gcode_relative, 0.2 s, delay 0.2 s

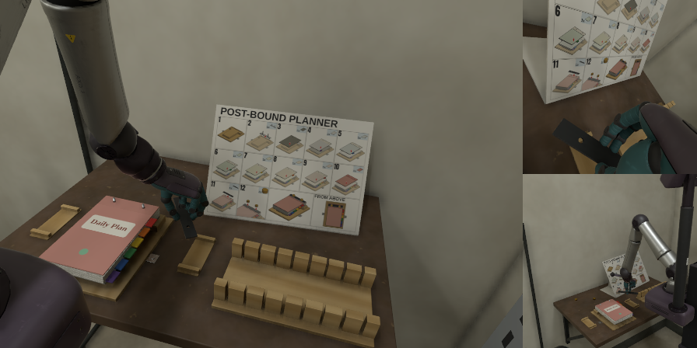R 492 -67 112, -1 -1 -100, 51 -86 1, 18, tips 15 30 124, 24 63 125, 6 63 125, -10 42 56, -22 42 51. Base. Camera -56 -287 592, 84 9 -53, 15 -99 7

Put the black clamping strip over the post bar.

G91 G1 X8.9 Y24.7 Z-1.1 A-0.1 B0.1 C8.1 S3.7
